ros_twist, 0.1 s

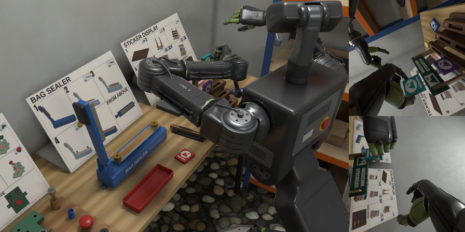R 488 -288 341, 83 -3 -56, 35 81 47, 40, tips 15 9 124, 15 85 126, 6 43 74, -10 40 66, -22 39 60. L 447 -102 269, 94 17 -29, -18 98 -1, 28, tips 15 -17 124, 16 -77 125, 6 -45 63, -10 -43 56, -22 -42 51. Base. Camera -406 836 946, 60 -53 -60, -67 -75 0

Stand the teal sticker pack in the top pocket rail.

right_twist: {linear: {x: 0.000, y: 0.000, z: 0.000}, angular: {x: 0.00, y: 0.00, z: 0.00}}
right_gripper: {position: 0.040}
right_thumb: {thumb_x: 0.000, thumb_y: 0.000, thumb_z: 0.000}
right_index: {index_x: 0.000, index_y: 0.000, index_z: 0.000}
right_middle: {middle_x: 0.000, middle_y: 0.000, middle_z: 0.000}
right_ring: {ring_x: 0.000, ring_y: 0.000, ring_z: 0.000}
right_little: {little_x: 0.000, little_y: 0.000, little_z: 0.000}
left_twist: {linear: {x: 0.013, y: -0.170, z: -0.164}, angular: {x: 0.06, y: -0.11, z: -0.05}}
left_gripper: {position: 0.013}
left_thumb: {thumb_x: 0.000, thumb_y: 0.000, thumb_z: 0.000}
left_index: {index_x: 0.000, index_y: 0.000, index_z: 0.000}
left_middle: {middle_x: 0.000, middle_y: 0.000, middle_z: 0.000}
left_ring: {ring_x: 0.000, ring_y: 0.000, ring_z: 0.000}
left_little: {little_x: 0.000, little_y: 0.000, little_z: 0.000}
cmd_vel: {linear: {x: 0.000, y: 0.000}, angular: {z: 0.00}}
